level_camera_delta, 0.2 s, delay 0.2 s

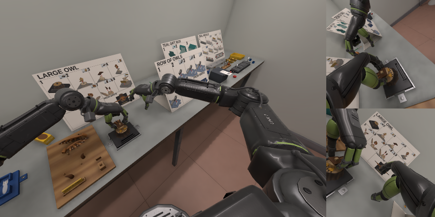R -127 402 479, -28 95 15, -84 -31 45, 78, tips 15 1 125, 24 93 126, 7 93 126, -10 41 65, -21 39 59. L -204 426 355, 6 100 -3, -73 2 -68, 30, tips 16 -24 125, 24 -69 126, 7 -69 125, -10 -43 56, -22 -42 51. Base. Camera 504, 0 68 73, 100 0 0

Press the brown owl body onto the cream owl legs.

R500500500500500500499t500500500i500500500m500500500r500500500l500500500 L500500500500500500509t500504500i500495500m500496500r500502509l501503506 B500500500
